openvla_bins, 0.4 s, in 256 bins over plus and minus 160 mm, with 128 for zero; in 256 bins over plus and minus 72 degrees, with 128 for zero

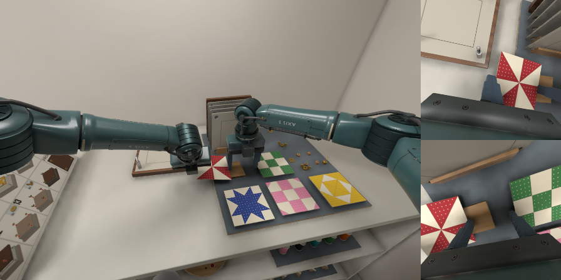R 111 86 638, 3 79 62, 99 -9 7, 79. L -57 94 615, -1 45 89, 99 -10 7, 0. Base. Head -12 38. Camera 494, 0 -79 -61

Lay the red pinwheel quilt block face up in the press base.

137 128 128 128 128 128 185 138 128 128 128 128 128 0 128 128 128 128 128
